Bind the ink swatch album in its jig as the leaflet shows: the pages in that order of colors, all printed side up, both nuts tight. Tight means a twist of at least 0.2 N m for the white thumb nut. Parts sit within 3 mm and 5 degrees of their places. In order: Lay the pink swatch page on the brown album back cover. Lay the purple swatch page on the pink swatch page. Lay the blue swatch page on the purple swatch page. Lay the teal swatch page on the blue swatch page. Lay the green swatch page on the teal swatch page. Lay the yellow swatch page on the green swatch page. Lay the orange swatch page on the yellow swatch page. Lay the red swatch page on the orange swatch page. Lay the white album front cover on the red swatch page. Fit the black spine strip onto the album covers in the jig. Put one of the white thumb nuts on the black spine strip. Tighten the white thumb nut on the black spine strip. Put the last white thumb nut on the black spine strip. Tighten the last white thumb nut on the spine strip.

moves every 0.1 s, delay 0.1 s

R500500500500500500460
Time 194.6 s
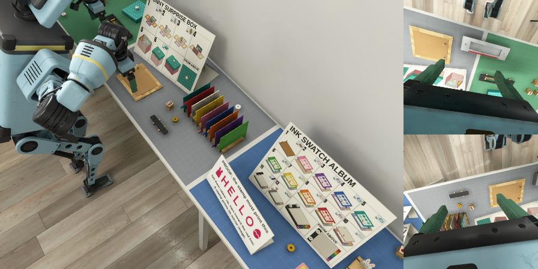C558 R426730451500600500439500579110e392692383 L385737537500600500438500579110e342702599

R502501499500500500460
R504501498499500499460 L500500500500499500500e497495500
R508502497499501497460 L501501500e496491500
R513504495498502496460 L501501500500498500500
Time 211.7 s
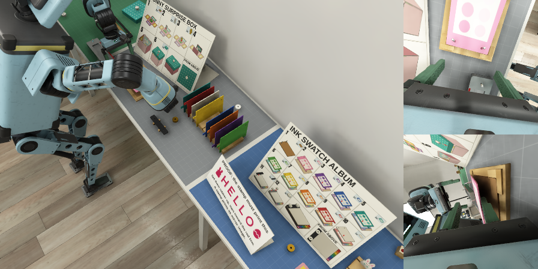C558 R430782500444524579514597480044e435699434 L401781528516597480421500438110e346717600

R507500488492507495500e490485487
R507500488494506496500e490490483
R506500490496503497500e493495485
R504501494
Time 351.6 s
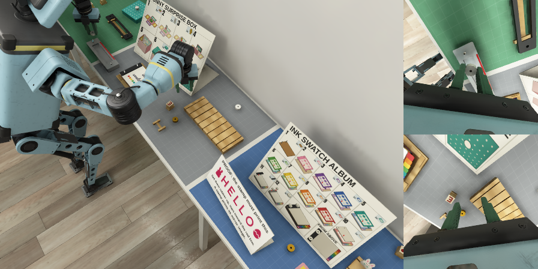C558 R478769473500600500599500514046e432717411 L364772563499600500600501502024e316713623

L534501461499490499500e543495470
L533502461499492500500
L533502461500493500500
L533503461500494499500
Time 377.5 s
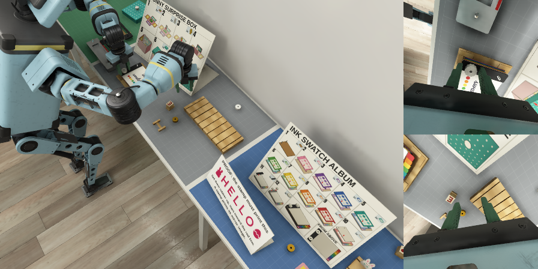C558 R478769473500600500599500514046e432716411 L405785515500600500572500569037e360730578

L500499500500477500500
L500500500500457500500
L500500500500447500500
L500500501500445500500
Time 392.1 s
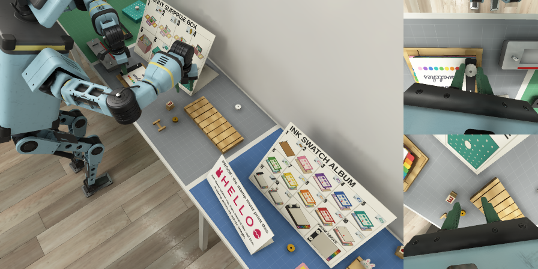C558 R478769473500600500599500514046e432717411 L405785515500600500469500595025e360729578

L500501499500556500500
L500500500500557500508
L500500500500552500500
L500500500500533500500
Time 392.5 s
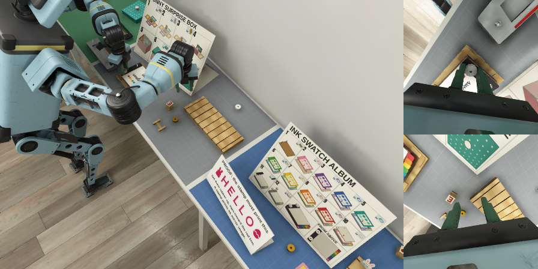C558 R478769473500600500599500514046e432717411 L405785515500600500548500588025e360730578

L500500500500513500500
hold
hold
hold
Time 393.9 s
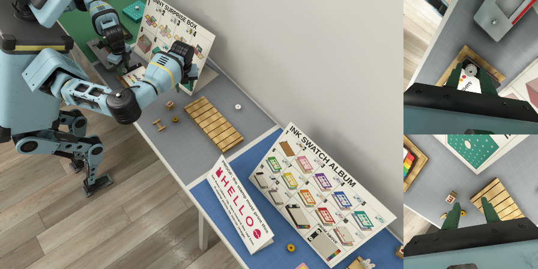C558 R478769473500600500599500514046e432717411 L405785515500600500536500593038e360730578

L500499500500445500500
L500499499500444500500
L500500500500444500500
L500500500500445500500
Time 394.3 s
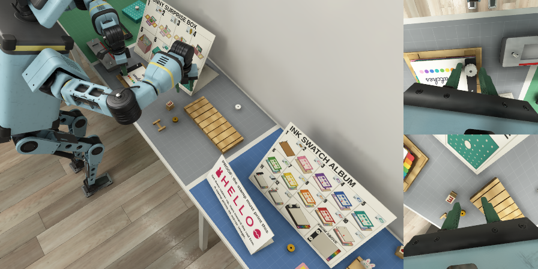C558 R478769473500600500599500514046e432717411 L405785515500600500456500590038e360728578

L500500500500445500500
L500500500500444500500
L500500500500444499500
L500500500500444499500
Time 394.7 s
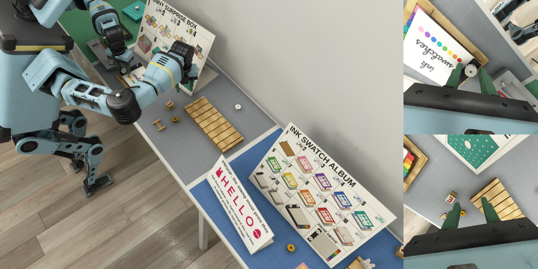C558 R478769473500600500599500514046e432717411 L405785515500600500404500530038e361728577

L500500500500445500500
L500500501500445500500
L500500500500445500500
L500500500500444500500
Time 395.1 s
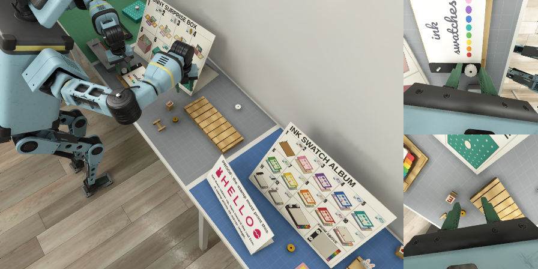C558 R478769473500600500599500514046e432717411 L405785515500600500413500450038e360727577

L500500500500444500500
L500500500500444500500
L499500500500445500500
L500499500500445500500
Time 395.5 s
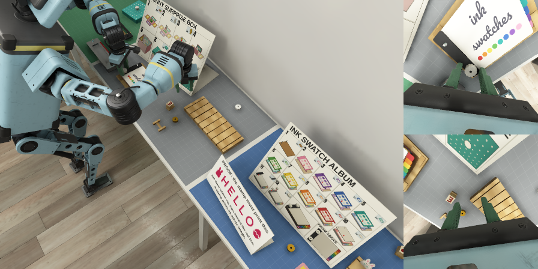C558 R478769473500600500599500514046e432717411 L405785515500600500478500402038e360727577

L500499500500444500500e499493500
L500500500500444500500
L500500500500445500500
L500501500500444500500
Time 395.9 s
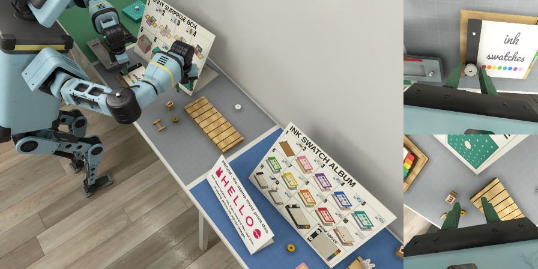C558 R478769473500600500599500514046e432716411 L405784515500600500556500417038e360725577

L500500500500445500500
L500500500500444500500
L500500500500445500500
L500500500500457500500
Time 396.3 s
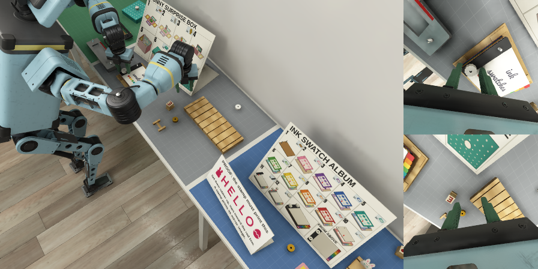C558 R478769473500600500599500514046e432716411 L405785515500600500599500486038e360723578

L500500500500478500500
hold
hold
L500500500500501500497
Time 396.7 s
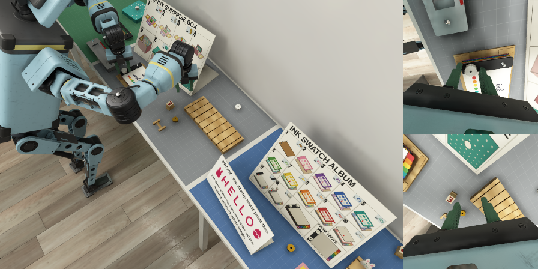C558 R478769473500600500599500514046e432716411 L405785515500600500597500525038e360723577

L500500500500500500508
hold
hold
hold
hold
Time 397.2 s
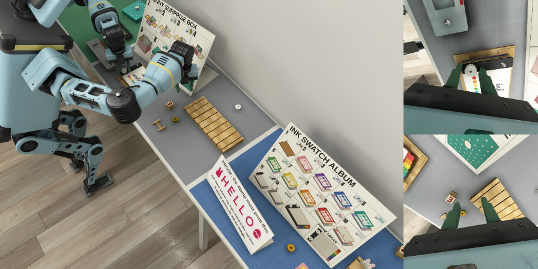C558 R478769473500600500599500514046e432716411 L405785515500600500597500525036e360723577

L500500500500500500497
hold
L500500500500500500497
hold
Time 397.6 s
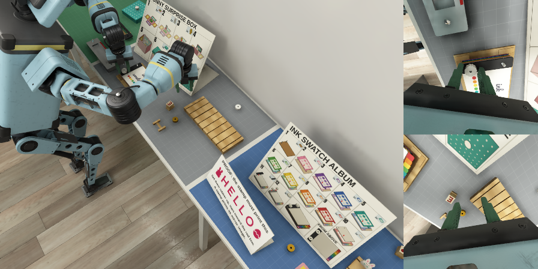C558 R478769473500600500599500514046e432716411 L405785515500600500597500525030e360723577

L500500500500500500497
hold
L500500500500500500497
hold
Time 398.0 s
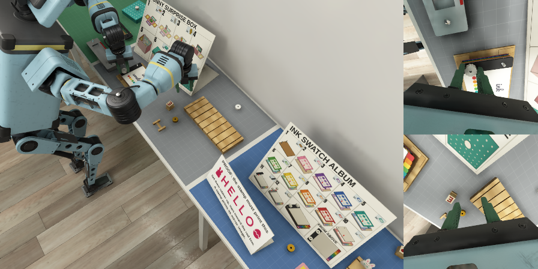C558 R478769473500600500599500514046e432716411 L405785515500600500597500525025e360723577

L500500500500500500497
hold
L500500500500504500500
L500500500500522500500
L500500500500542500500
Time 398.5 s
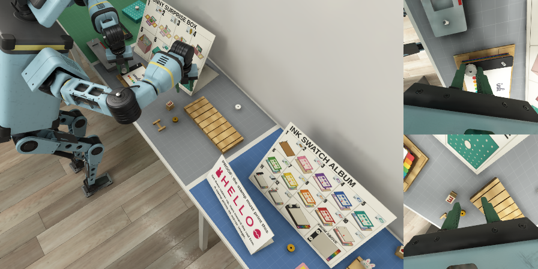C558 R478769473500600500599500514046e432716411 L405785515500600500598500519025e360723577

L500499499500552500496
L500499499500555500508
L500500500500555500500
L500500500500554500500
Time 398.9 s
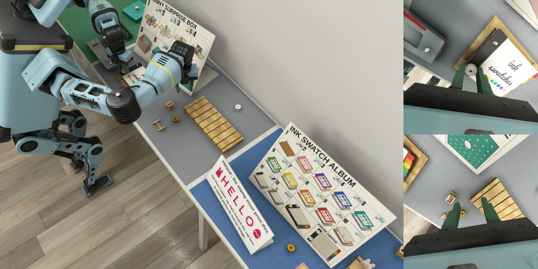C558 R478769473500600500599500514046e432716411 L405785515500600500585500447025e360724578

L500500500500554500500
L501500500500554500500
L501501500500554500500
L501501500499555499500
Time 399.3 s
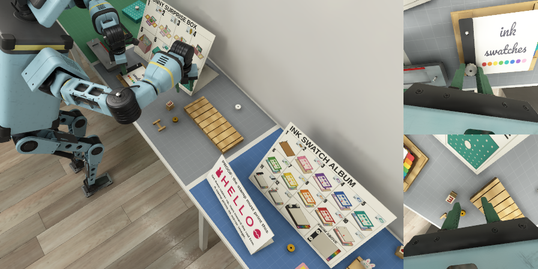C558 R478769473500600500599500514046e432716411 L405785515499600500521501402025e360726577

L500501500499554500500
L500501500500554500500
L500500500500554500500
L500500500500554500500
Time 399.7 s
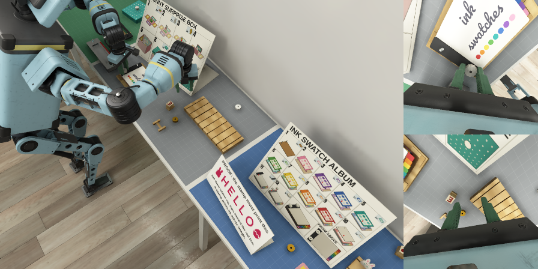C558 R478769473500600500599500514046e432716411 L405785515500600500444500417025e360727577

L500500500500555500500
L500500500500554500500
L500500500500554500500
L500500500500554500500
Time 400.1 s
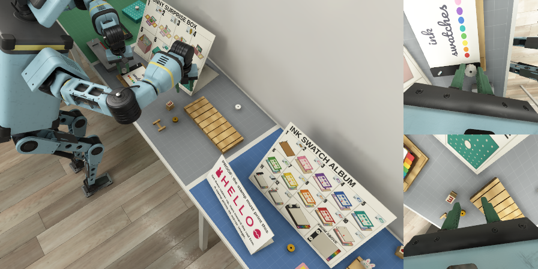C558 R478769473500600500599500514046e432716411 L405785515500600500402500482025e360728577

L500500500500554500500
L500500500500554500500
L500500500500554500500
L500500500500554500500
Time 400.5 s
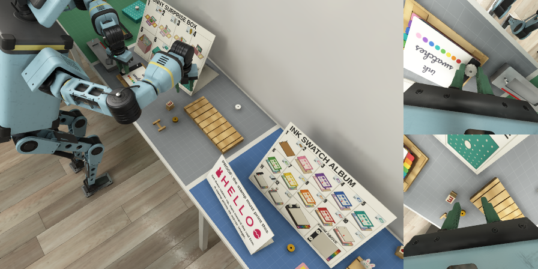C558 R478769473500600500599500514046e432716411 L405785515500600500418500558025e360729578

L501500500500554500500
L500500500500554501500
L500500500500554500500
L500500500500554500500
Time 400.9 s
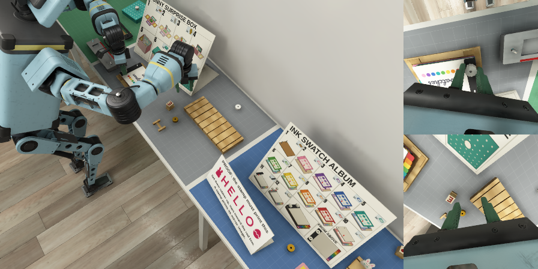C558 R478769473500600500599500514046e432716411 L405785515500600500484500599025e360729578

L500501500500554500500
L500501500500550500500
L500500500500532500500
L500500500500513500500
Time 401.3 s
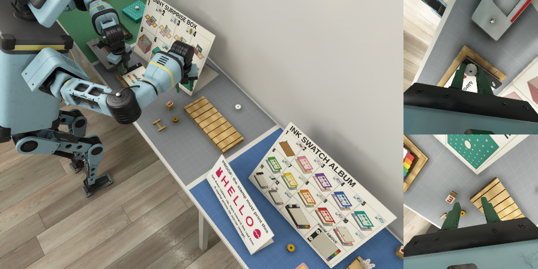C558 R478769473500600500599500514046e432716411 L405785515500600500554500584025e360730578

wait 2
L500500500500500500506
L500500500500502500500
L500500500500509500500
L500500500500516500506
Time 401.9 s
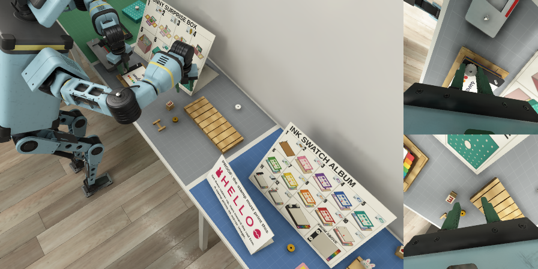C558 R478769473500600500599500514046e432716411 L405785515500600500559500581025e360730578

L500500500500513500500
hold
hold
L500500500500501500515
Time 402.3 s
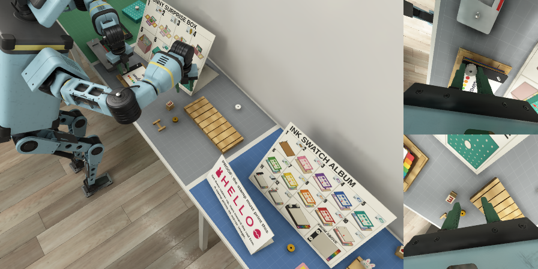C558 R478769473500600500599500514046e432716411 L405785515500600499571500571025e360730578

L500500500500500500513
hold
hold
L500500500500497500500
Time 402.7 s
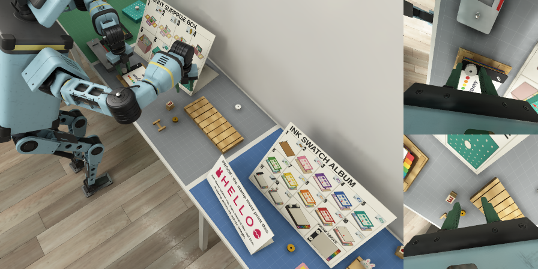C558 R478769473500600500599500514046e432716411 L405785515500600499571500571038e360730578

L500500500500479500500
L500500500500459500500
L500500500500449500500
L500500500500447500500
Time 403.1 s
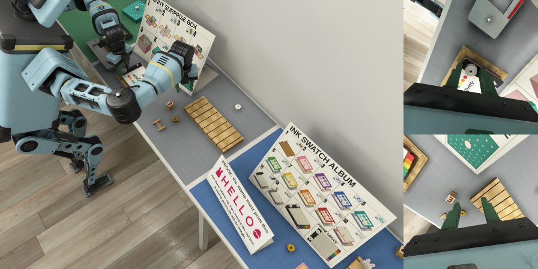C558 R478769473500600500599500514046e432716411 L405785515500600500547500588038e360730578

L500500500500447500500
L500500500500447500500
L500500500500446500500e501496499
L500500500500450500500
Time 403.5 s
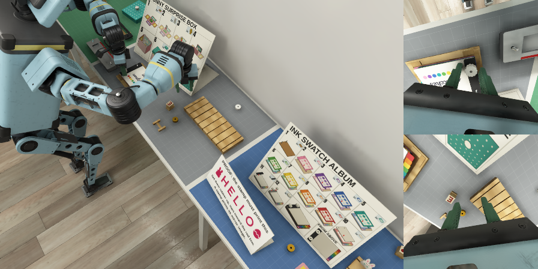C558 R478769473500600500599500514046e432716411 L405785515501600500470500596038e360730578

L500499500500469500500
L500499500500489500500
L500500500
hold
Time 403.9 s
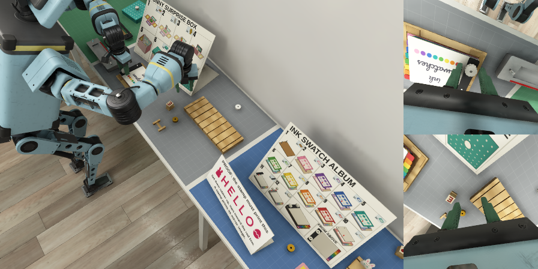C558 R478769473500600500599500514046e432717411 L405785515500600500430500571038e360728578

L500500499499500500493
hold
L500500500500500500493
hold
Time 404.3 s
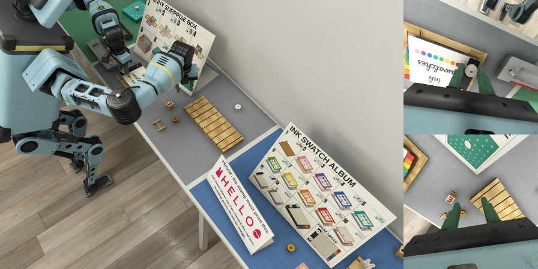C558 R478769473500600500599500514046e432717411 L405785515500600500430501571031e360729578

L501500500500500500493
hold
L501500500500503500493
L501500500500515500500
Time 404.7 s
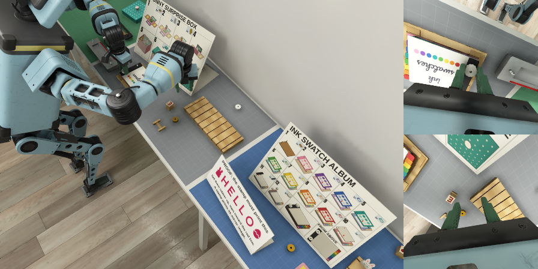C558 R478769473500600500599500514046e432717411 L405785515500600500430500571024e360729578

L500500500500528500500
L500500500500534500500
L500500500500533500500
L500500500500522500500
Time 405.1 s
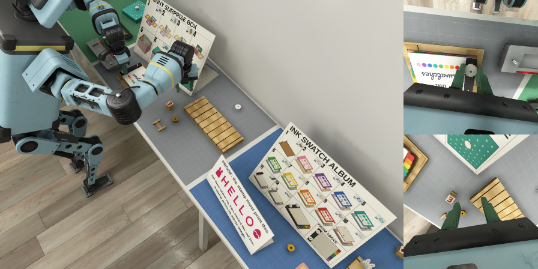C558 R478769473500600500599500514046e432717411 L405785515500600500457500590024e360729578

hold
hold
hold
L500500500500501500522
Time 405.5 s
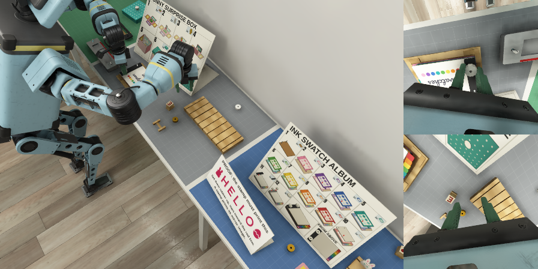C558 R478769473500600500599500514046e432717411 L405785515500600500474500597024e360729578

hold
hold
hold
hold
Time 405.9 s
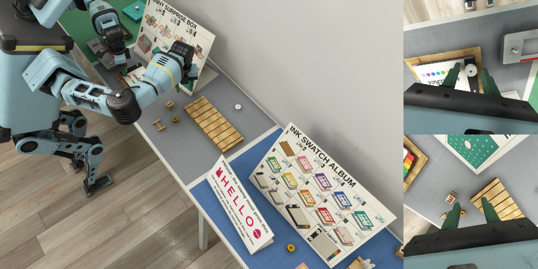C558 R478769473500600500599500514046e432717411 L405785515500600500475500597046e360729578

hold
R500500499500499500500 L500498500
R501500498500498500500 L500495500
R503500496500496500500 L500490500
R504500493500494500500 L500483500
R505500490500491500500 L499476502
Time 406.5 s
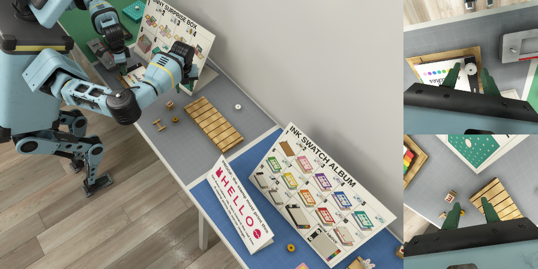C558 R479769472500600500599500517046e432717411 L405783515500600500475500597046e360728578

R507500487500488500500 L497470503
R508500485500486500500 L493468508
R509501484500485500500 L489469514
R509501484500485500500 L484474520
